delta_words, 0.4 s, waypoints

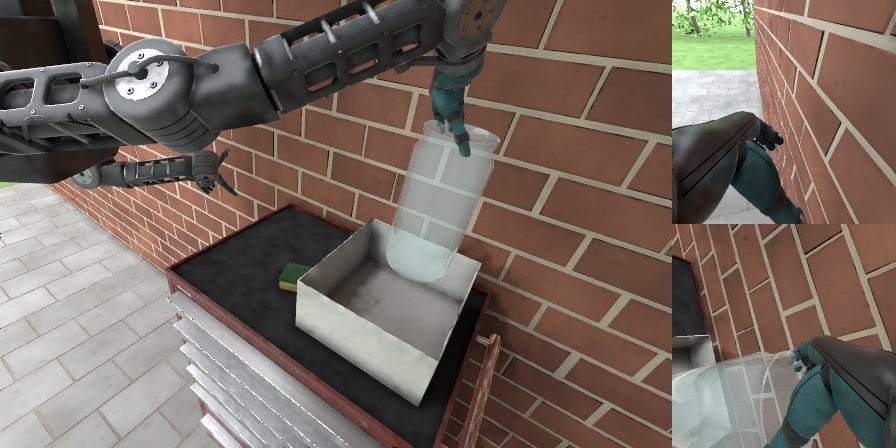R 218 142 525, 45 89 -4, 6 1 100, 96, tips 16 -17 120, 21 112 120, 4 110 123, -13 110 120. L -362 545 1023, 37 81 46, 85 -10 -51, 96, tips 15 12 123, 21 -106 124, 4 -106 125, -13 -107 122. Base. Camera 544, 5 54 84, 99 -10 0

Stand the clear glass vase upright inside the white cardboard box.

R right 2 down 78 tipaway 0t496525505i498484505m501489501r501490503 L right 1 tipaway 0 B500500500
